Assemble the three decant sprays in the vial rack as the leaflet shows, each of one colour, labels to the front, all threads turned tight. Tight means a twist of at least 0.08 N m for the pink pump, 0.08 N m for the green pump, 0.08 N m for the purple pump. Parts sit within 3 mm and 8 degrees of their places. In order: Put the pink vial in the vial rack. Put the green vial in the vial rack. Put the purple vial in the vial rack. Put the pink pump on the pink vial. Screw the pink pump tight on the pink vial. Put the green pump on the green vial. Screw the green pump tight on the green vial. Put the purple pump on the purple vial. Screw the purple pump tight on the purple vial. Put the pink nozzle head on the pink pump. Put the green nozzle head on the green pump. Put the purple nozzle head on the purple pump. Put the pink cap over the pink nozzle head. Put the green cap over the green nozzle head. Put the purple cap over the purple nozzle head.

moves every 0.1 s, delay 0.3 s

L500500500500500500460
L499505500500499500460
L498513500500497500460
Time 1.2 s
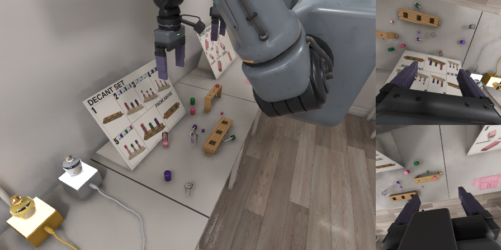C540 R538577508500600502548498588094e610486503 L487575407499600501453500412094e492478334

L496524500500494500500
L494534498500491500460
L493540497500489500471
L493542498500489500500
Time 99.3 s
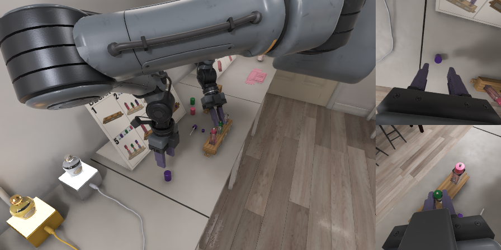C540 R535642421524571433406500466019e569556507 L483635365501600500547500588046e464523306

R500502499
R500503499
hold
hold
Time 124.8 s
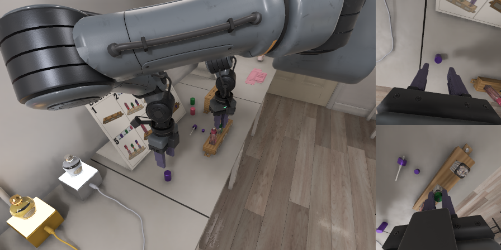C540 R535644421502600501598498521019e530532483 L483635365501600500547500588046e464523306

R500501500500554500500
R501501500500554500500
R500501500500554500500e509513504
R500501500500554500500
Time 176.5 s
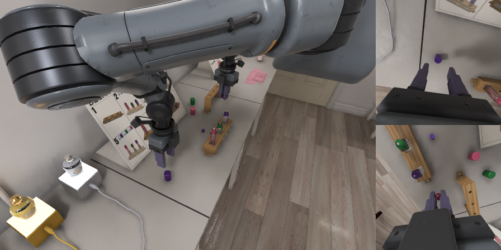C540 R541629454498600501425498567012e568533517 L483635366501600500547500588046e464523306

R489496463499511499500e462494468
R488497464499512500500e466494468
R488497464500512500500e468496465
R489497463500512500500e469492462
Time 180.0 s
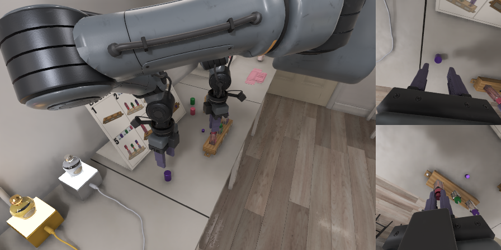C540 R526633405499600501472498596012e526535472 L483635365501600500547500588046e464523306

R500504500
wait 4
R500505500
hold
R500506500500500500504
hold
hold
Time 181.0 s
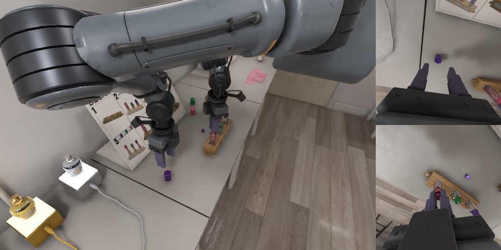C540 R526633405499600501472498596012e526535472 L483635366501600500547500588046e464523306

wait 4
R501505500500501500490
R501506500
hold
R501506500
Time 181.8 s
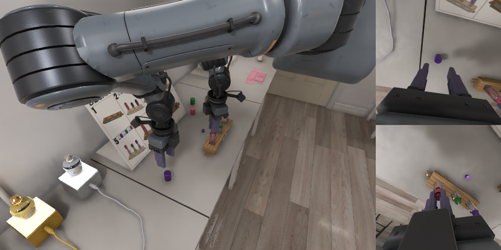C540 R526633405499600501472498596012e526535472 L483635366501600500547500588046e464523306

R501507500
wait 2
R501506500
R501505500
R501503500
R500501500
R500499500
R500498500
R500497500
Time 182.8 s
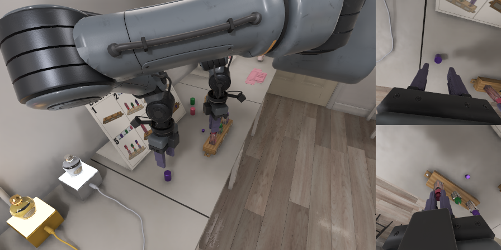C540 R526633405499600501472498596012e526535472 L483635366501600500547500588046e464523306

R500497500
hold
hold
hold
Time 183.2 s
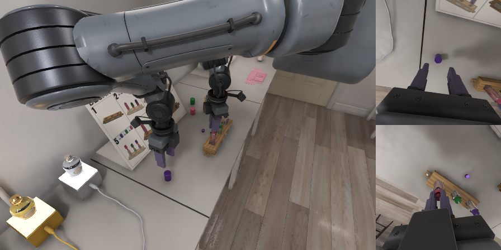C540 R526632405499600501472498596012e526535472 L483635365501600500547500588046e464523306

hold
R500501500
R500502500
R501503500
hold
R500501500
R500501500
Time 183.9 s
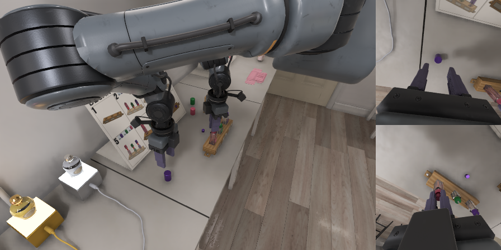C540 R526633405499600501472498596012e526535472 L483635365501600500547500588046e464523306

hold
hold
R500500500500500500516
hold
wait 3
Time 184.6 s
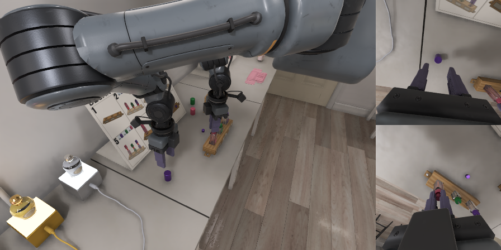C540 R526633405499600501472498596012e526536472 L483635365501600500547500588046e464523306

hold
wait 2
R500492500e498492500
R500483502500499500500
R499475507500495500500e497475506
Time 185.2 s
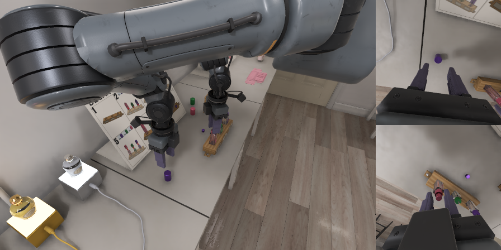C540 R526633405499600501472498596028e526535472 L483635365501600500547500588046e464523306

R499472512500491499500e497464508
R500481517500487499500e501470512
R501493521500483500500e506483517
R501500523500482500500
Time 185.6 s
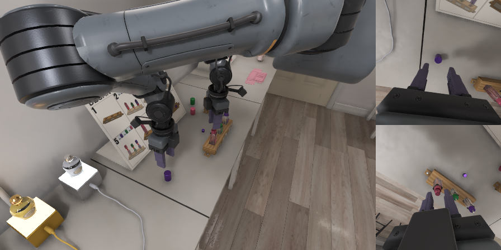C540 R526627406498600501469498595028e525529474 L483635365501600500547500588046e464523306

R499501523500482500500
R500502523500482500500
R501501522500483500500e512499519
R500501523500483500500e513498520
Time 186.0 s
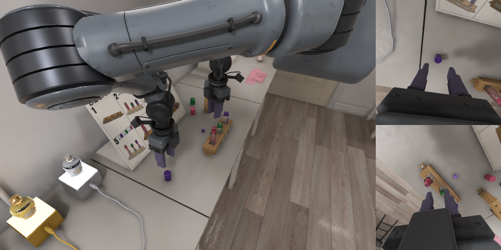C540 R526622415499600501448498585028e527520480 L483635365501600500547500588046e464523306

R500502523500482500500e513497518
R500501523500482500500e513494518
R501501523500482500500e512492517
R500501524501482500500 Le499497502
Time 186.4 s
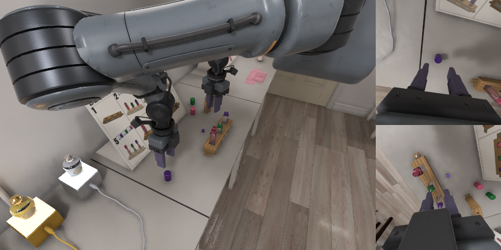C540 R526622425498600500427498568028e533518489 L483635365501600500547500588046e464523306

R500501524500483500500
R498501524500483500500
R500502524500482500500
R500501523500482500500
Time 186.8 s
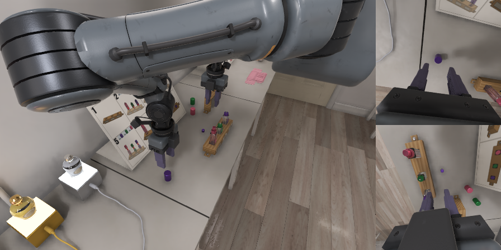C540 R527623436498600500411498545028e538515497 L483635365502600500547500588046e464523306

R500501523500482500500
R500502523500482500500
R500502523500483500500e517501514
R499501523500483500500e520507516
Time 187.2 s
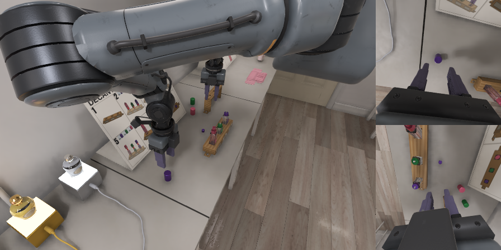C540 R526623446498600500402498519028e545512504 L483635365501600500547500588046e464522307

R499501523500482500500e521508516
R500501523500482500500e519503513
R500501524500482500500e520503513
R500502524500482500500e521506513
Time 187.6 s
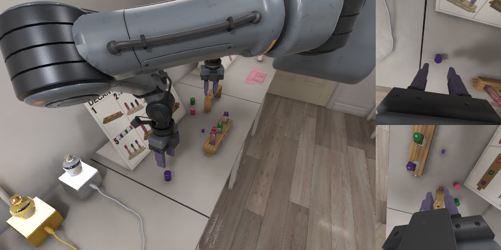C540 R526624456499600499400498492028e553512510 L483635365501600500547500588046e464522307

R500503523500482501500
R500502523500482501500
R499501523500483500500e516500508
R498501523501483500500e517504507
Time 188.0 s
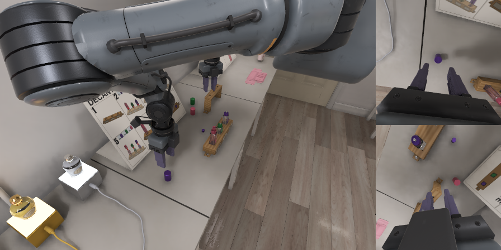C540 R526624467499600499406499465028e562514516 L483635366501600500547500588046e464522307

R499501523500482500500e515503508
R500502523500482500500e517503507
R500502523500482500500e517506506 Le500500500
R500502523500482500500
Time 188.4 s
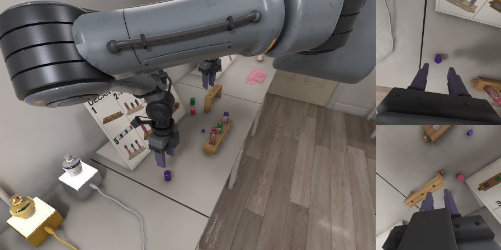C540 R525625477499600499419498441028e569514520 L483635366501600500547500588046e464522307

R499506523501483500500
R500519519501486500500
R499531513500490500500e500520499
R501539507500494500500e498528497
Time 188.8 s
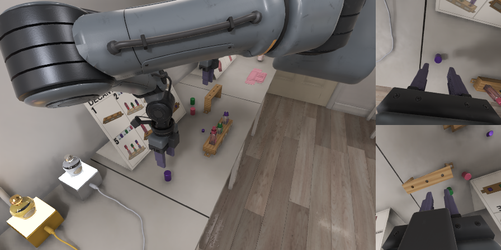C540 R525626487499600498438498421028e576516522 L483635365501600500547500588046e464522307

R502541502
R501533500
R499522500
R499511500
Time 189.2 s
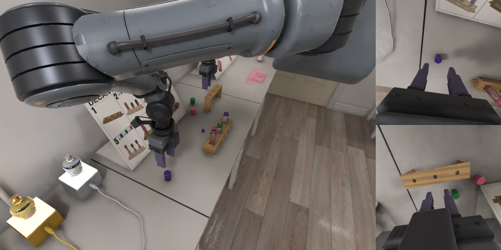C540 R525638493500600498452499412028e576523522 L483635365501600500547500588046e464522307

hold
hold
hold
R500502500500500500494
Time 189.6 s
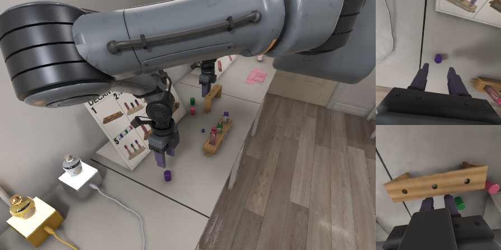C540 R525649493500600498452499412028e574530520 L483635365501600500547500588046e464522307

R500505500
R501510500
R502513499
R502514499
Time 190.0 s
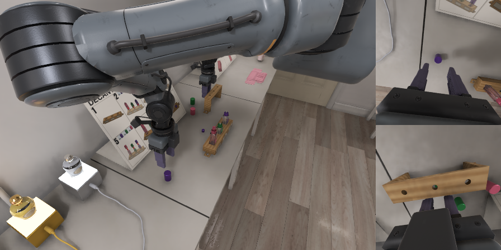C540 R525650493500600499452499412028e574530520 L483635365501600500547500588046e464522307

R501513500
R501510500
R501507500
hold
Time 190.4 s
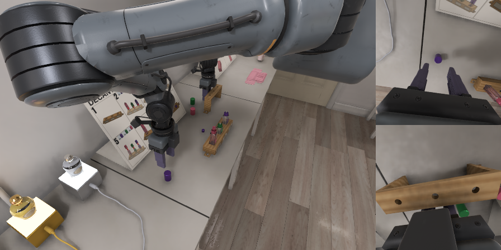C540 R526655493500600498452499412022e573533519 L483635365501600500547500588046e464522307

hold
hold
R500500500500500500493
hold
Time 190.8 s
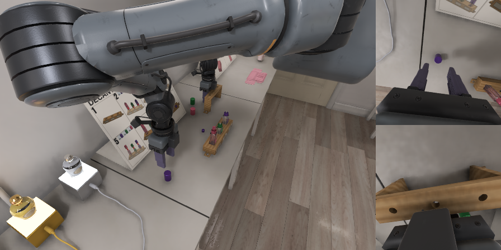C540 R526658493500600498452499412022e572535518 L483635365501600500547500588046e464522307

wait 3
R499500500500500500494
hold
R500500500500500500495
hold
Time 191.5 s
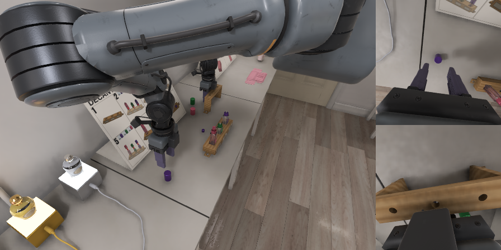C540 R526658493500600498452499412015e572535518 L483635365501600500547500588046e464522307

hold
R500500500500500500504
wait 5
R500492500
R500482500
R499470502
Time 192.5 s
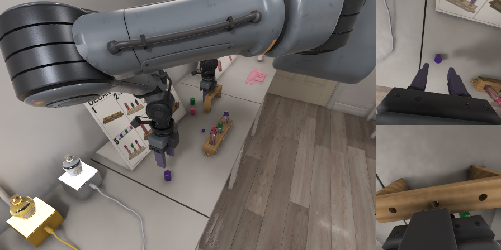C540 R526658493500600498452499412012e572535518 L483635365501600500547500588046e464522307

R498462501e509477508
R498457501e510474508
R498458499500502500500e509477506
R500466492500507500500e507484504
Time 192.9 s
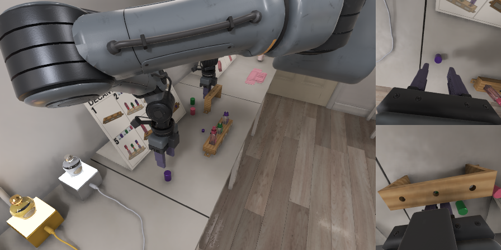C540 R526650493500600499452499412012e575531520 L483635365501600500547500588046e464522307

R502475484500512499500e500490501
R503486479499516499500e496496499
R502494478500517500500
R503499478500517500500
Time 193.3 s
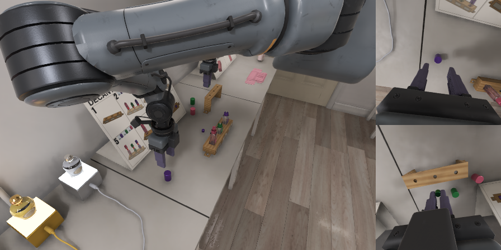C540 R526632492499600499448498415012e579521523 L483635366501600500547500588046e464522307

R503500478500518500500
R503499479500518500500
R503499478500517500500
R503499478500517500500
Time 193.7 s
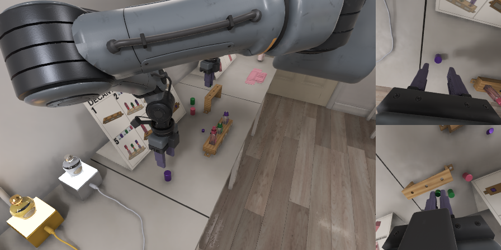C540 R527629483499600499428498430012e577521522 L483635365501600500547500588046e464522307

R503499478499518500500
R504499478499518500500
R504498478500517500500
R504499477500517499500e485505493
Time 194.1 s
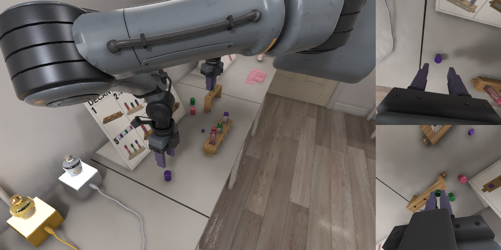C540 R528628473498600499412498452012e572524520 L483635365501600500547500588046e464522307

R503499478500517499500e484503493
R503499479500517500500
R504498479500518500500
R504498478500518500500
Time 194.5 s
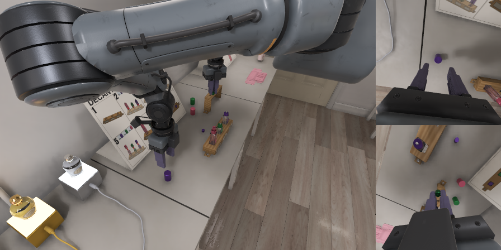C540 R530628463498600499403498477012e567526518 L483635365501600500547500588046e464522307

R504499478500518500500
R503499477500517500500e481500489
R503498478500517500500e478494487
R503498478500518500500e479497486
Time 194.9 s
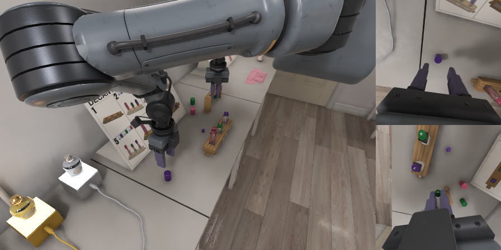C540 R531627454498600500400498504012e561529514 L483635366501600500547500588046e464522307

R504499478500518499500e481503485
R504499477500517499500e479500483
R504499477500517500500e478496482
R504498478500518500500e480497482
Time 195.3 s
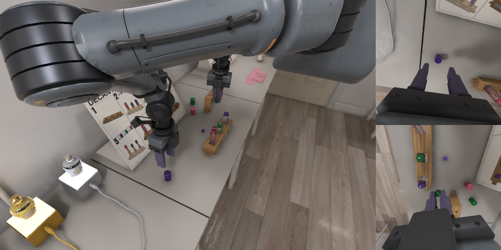C540 R533626444498600500405498531012e552529508 L483635366501600500547500588046e464522307

R503498479500518500500e481497481
R502500479500517500500e480496478
R502504478500517500500e482502478
R502515481499515500500
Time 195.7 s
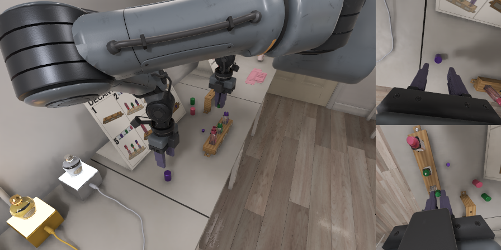C540 R535626434498600501417498555012e543528500 L483635365501600500547500588046e464522307

R502526486499511500500
R501527493500506500500
R500520499
R500511501
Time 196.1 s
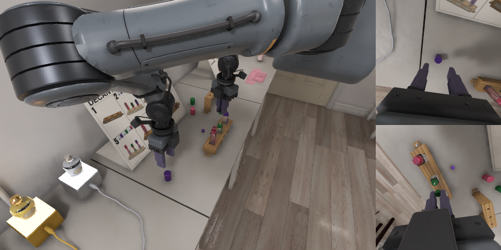C540 R536628425499600501433498574012e536530492 L483635365501600500547500588046e464522307

hold
hold
hold
hold
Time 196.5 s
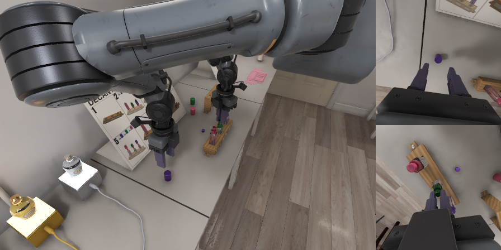C540 R536637423499600501437499578012e537537490 L483635366501600500547500588046e464522307

R501499500
R501499499
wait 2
R501500500
hold
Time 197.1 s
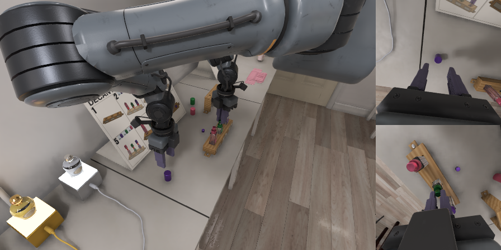C540 R536637423499600501437498578012e537537490 L483635365501600500547500588046e464522307

hold
R500500500500500500490
hold
R500501500
R500502500
R500502500
